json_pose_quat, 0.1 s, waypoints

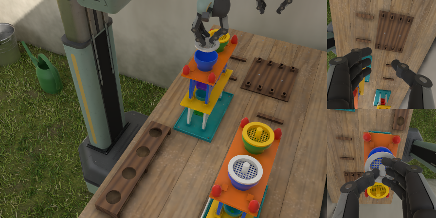R 427 -90 381, -4 -2 -100, -99 -17 4, 9, tips 0 -12 145, 23 9 145, 0 15 147, -23 6 145. L 546 256 334, -1 1 -100, 100 9 0, 40, tips 0 29 145, 23 -28 147, 0 -28 147, -23 -28 147. Base. Camera 679 -890 943, -31 62 -72, 90 44 -1
{"right": {"position": [0.427, -0.090, 0.381], "rotation": [0.021, 0.763, -0.646, -0.009], "gripper": 0.009, "thumb": [0.000, -0.012, 0.145], "index": [0.023, 0.009, 0.145], "middle": [0.000, 0.015, 0.147], "ring": [-0.023, 0.006, 0.145]}, "left": {"position": [0.546, 0.256, 0.334], "rotation": [0.006, -0.674, -0.739, -0.002], "gripper": 0.040, "thumb": [0.000, 0.029, 0.145], "index": [0.023, -0.028, 0.147], "middle": [0.000, -0.028, 0.147], "ring": [-0.023, -0.028, 0.147]}, "base": [0.000, 0.000, 0.000]}

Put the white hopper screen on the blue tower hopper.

{"right": {"position": [0.428, -0.090, 0.361], "rotation": [0.015, 0.766, -0.643, -0.012], "gripper": 0.000, "thumb": [0.000, -0.006, 0.141], "middle": [0.000, 0.006, 0.143], "ring": [-0.023, 0.007, 0.145]}, "left": {"position": [0.546, 0.255, 0.334], "rotation": [0.007, -0.674, -0.739, -0.001], "gripper": 0.041, "thumb": [0.000, 0.030, 0.145]}}
